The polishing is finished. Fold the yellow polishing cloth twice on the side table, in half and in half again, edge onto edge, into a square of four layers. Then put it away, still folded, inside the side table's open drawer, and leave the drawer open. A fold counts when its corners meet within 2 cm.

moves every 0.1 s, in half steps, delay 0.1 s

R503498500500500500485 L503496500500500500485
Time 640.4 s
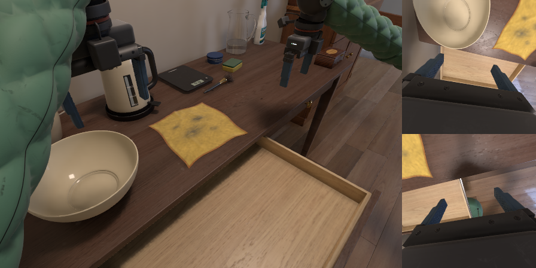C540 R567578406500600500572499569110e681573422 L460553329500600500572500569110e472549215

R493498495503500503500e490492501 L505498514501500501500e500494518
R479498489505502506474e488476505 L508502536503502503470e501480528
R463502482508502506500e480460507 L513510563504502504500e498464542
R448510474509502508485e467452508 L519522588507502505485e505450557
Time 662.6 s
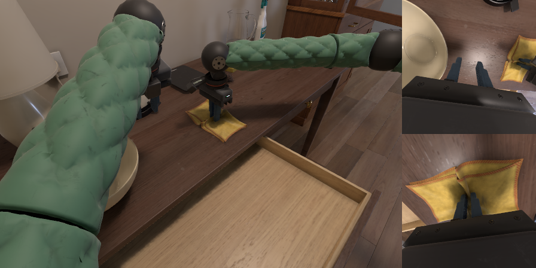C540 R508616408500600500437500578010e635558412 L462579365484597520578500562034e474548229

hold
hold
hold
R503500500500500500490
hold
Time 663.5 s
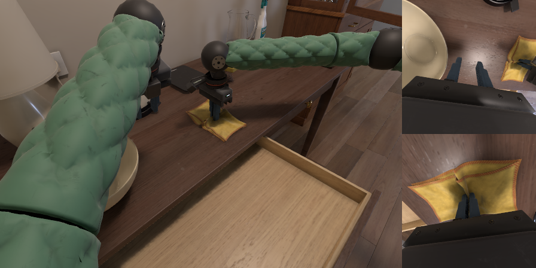C540 R508615408500600501437500578005e635557412 L462579365484597520578500562034e474548229

R501420499500494500500
R503404497500494500500
R503400497e480456496
R503412497500496500500e479460495
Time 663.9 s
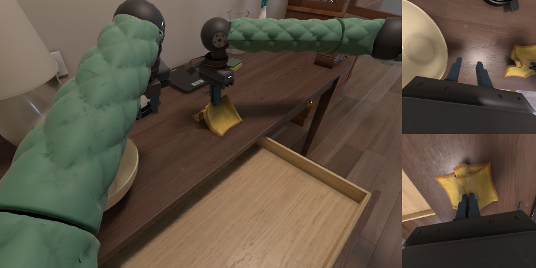C540 R508598408500600501434500575005e635550413 L462579365484597520578500562034e474548229

R503432500500494500500e481474493
R503460500e486488494
R503480500500498500500
hold
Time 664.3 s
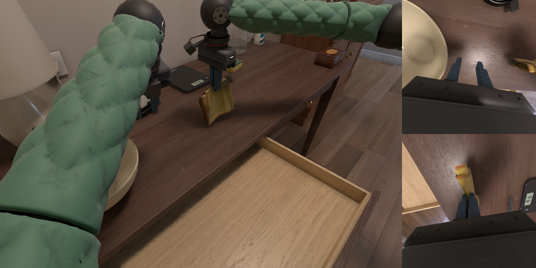C540 R508586408500600501432499573005e634542414 L462579365484597520578500562034e474548229

hold
hold
hold
hold
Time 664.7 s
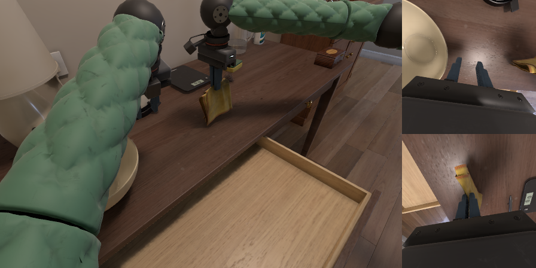C540 R508585408500600501432500573005e634542414 L462579365484597520578500562034e474548229

hold
hold
hold
hold
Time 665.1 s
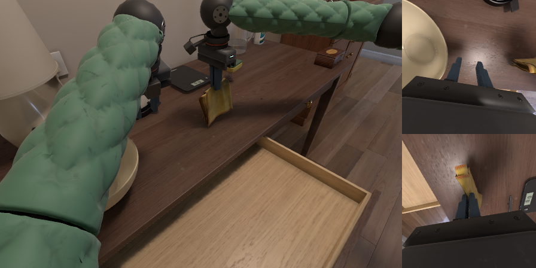C540 R508586408500600501432500573005e634542414 L462579365484597520578500562034e474548229

hold
hold
hold
hold
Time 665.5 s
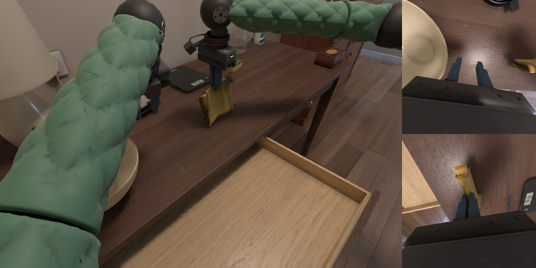C540 R508586408500600501432500573005e634542414 L462579365484597520578500562034e474548229

hold
hold
hold
hold
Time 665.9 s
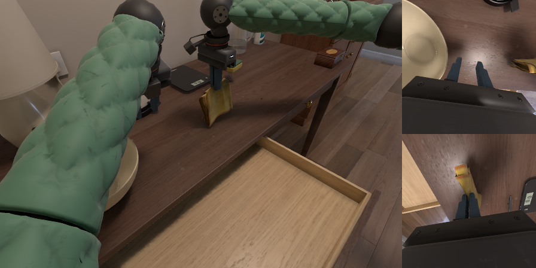C540 R508586408500600501432500573005e634542414 L462579365484597520578500562034e474548229

hold
R504516496507500507500
R509536492516500515500
R521540484520500520500
R533532471521500521500
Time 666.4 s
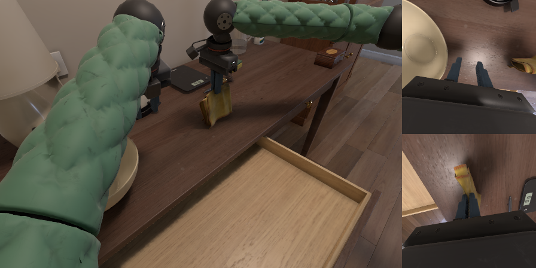C540 R508590407495600506432492573005e637544415 L462579365484597520578500562034e474548229

R544526456521498521500
R551526446521498521500
R556532442523500523500
R554538444521500521500e543530510
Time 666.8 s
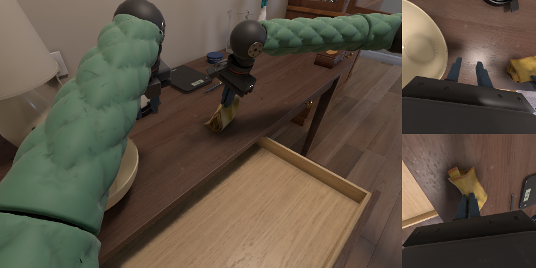C540 R517597398479595523435469569004e650549420 L462579365484597520578500562034e474548229

R553544445523500520500e535530506
R551546446523500520500e530536503
R548546452521500521500e524540500
R544540456521500521500
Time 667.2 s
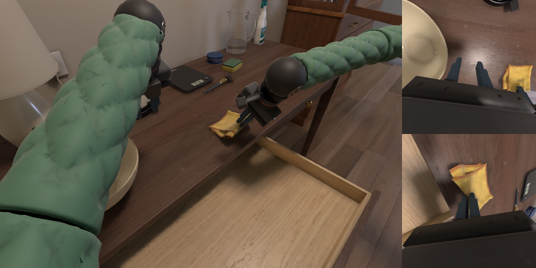C540 R528606386465585538441448562004e660554422 L462579365484597520578500562034e474548229

R537530464523500520500
R529516472520500517500
R520508480512500511500
R511502488504500504514
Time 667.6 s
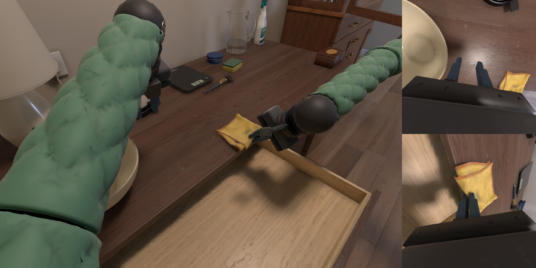C540 R536613378453572551450431552004e664561422 L462579365484597520578500562034e474548229

R506500495
R506500495500500500532
R509498492
R513496488500500500520
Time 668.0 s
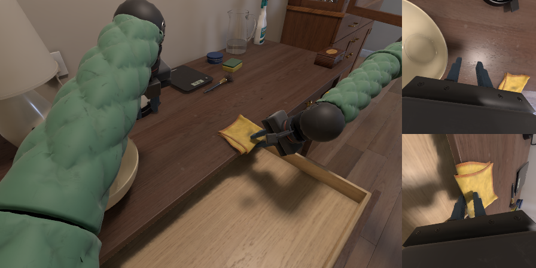C540 R537614377452571552451429551030e665562422 L462579365484597520578500562034e474548229

R516498485
R519498483
R518498481 L503496500
R515498484
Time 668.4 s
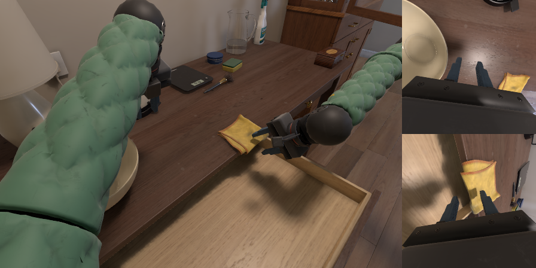C540 R540614373452571552451429551050e665563422 L462579365484597520578500562034e474548229

R510498491
hold
hold
hold
R486502518e494496500
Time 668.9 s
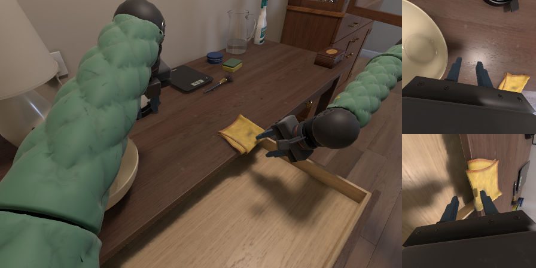C540 R542614371452571552451429551050e665563422 L462579365484597520578500562034e474548229

R471504534
R470502535
R477500523
R489498512
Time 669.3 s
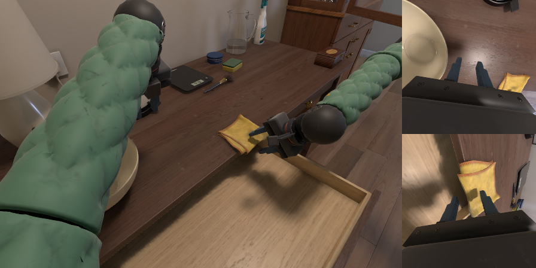C540 R537615377452571552451429551050e664562422 L462579365484597520578500562034e474548230

R500498503
hold
R503498500500500500480
hold
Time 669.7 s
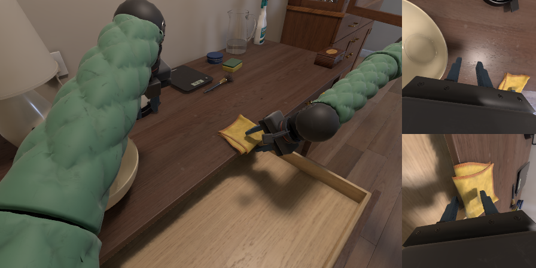C540 R536615378452571552451429551050e664562422 L462579365484597520578500562034e474548229

hold
hold
R501496499501500501482
hold
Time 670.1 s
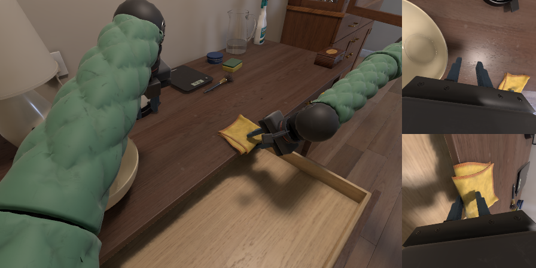C540 R536615378452571552451429551030e664562422 L462579365484597520578500562034e474548229

hold
hold
R503498500499500501494
R503498500499500501494
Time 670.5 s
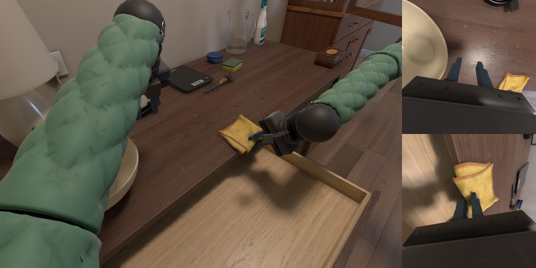C540 R535615378452570552452429551006e664562422 L462579365484597520578500562034e474548229

hold
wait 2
R503500500499500499490
hold
hold
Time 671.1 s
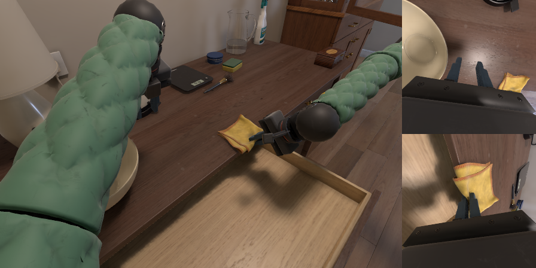C540 R535615378452570552452429551005e664563422 L462579365484597520578500562034e474548230

R503498500499500499500
R501490501491500490500
R500476503480500480500
R497458503473500476500
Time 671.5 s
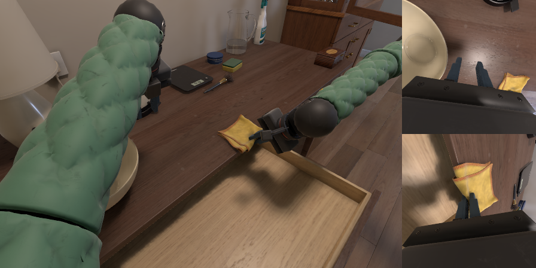C540 R535614379455575548448434554005e664562422 L462579365484597520578500562034e474548230

R496446504473500476500e484460503
R497440503473500476500
R501440501474500477500
R506442498474500477500
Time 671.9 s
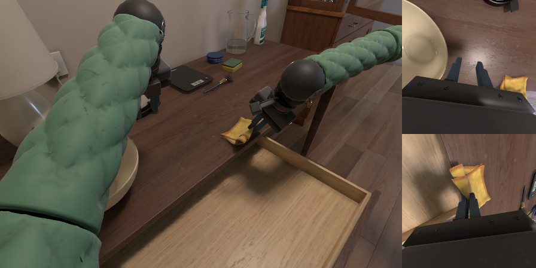C540 R534603379470590532438456565005e661553423 L462579365484597520578500562034e474548229

R506440495473500476500
R510444491475500474500
R512446489476500476500
R512456489474500477500
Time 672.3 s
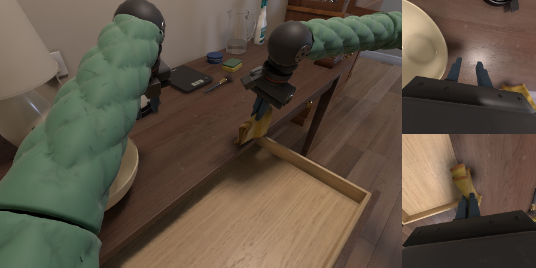C540 R536591378487598515433481571005e658547422 L462579365484597520578500562034e474548229

R512468489474500477500
R507484493484500485500
R503492497
hold
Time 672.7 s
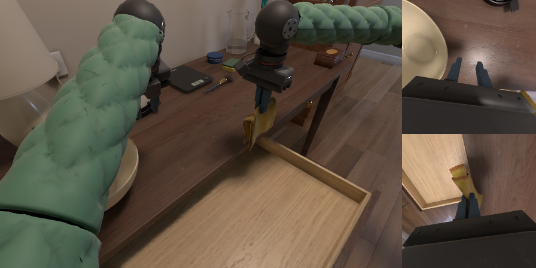C540 R537586376500600500431500573005e654546421 L462579365484597520578500562034e474548229

hold
R503498500
R503498500
hold
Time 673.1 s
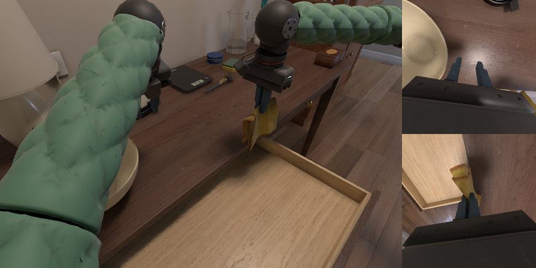C540 R537586376500600500431500573005e654546421 L462579365484597520578500562034e474548229

hold
hold
hold
hold
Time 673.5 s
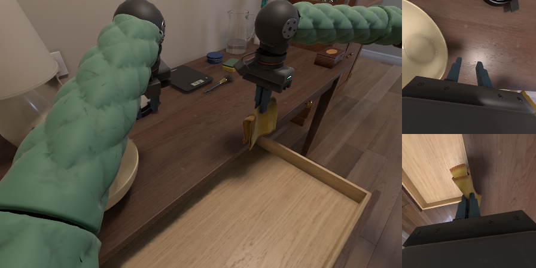C540 R537586376500600501431500573005e654546421 L462579365484597520578500562034e474548229

hold
hold
hold
hold
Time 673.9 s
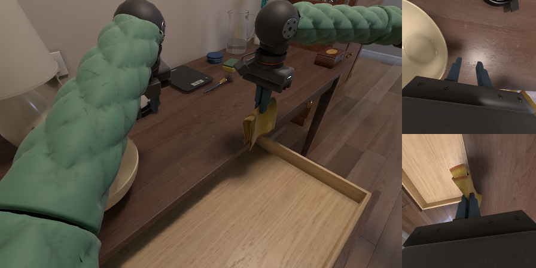C540 R537586376500600501431500573005e654546421 L462579365484597520578500562034e474548229

hold
hold
R508502482e492506497
R513512464e492510497
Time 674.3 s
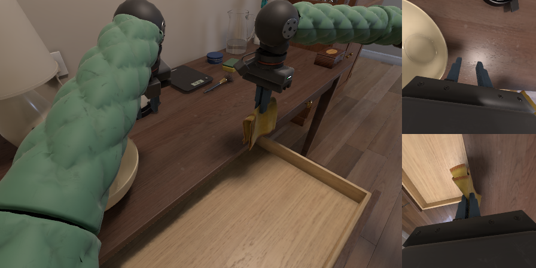C540 R537586376500600501431500573005e654546421 L462579365484597520578500562034e474548229

R518538454e495524497
R520564453
R515578465
R511586477
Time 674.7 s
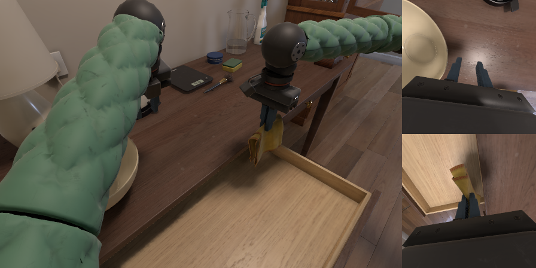C540 R540597367500600501431500573005e654549421 L462579365484597520578500562034e474548229

R511588485
R511584488
R516570485e506538495
R524552479
